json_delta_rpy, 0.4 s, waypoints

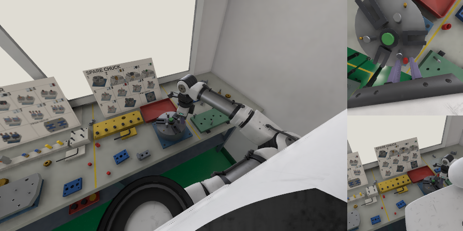R 577 -258 957, 0 0 -100, 68 -73 0, 24. Base. Head -26 49. Camera 240 -34 1447, 60 -29 -75, -44 -90 0

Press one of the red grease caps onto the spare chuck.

{"arm": {"position": {"x": -0.3, "y": -0.4, "z": 6.8}}}
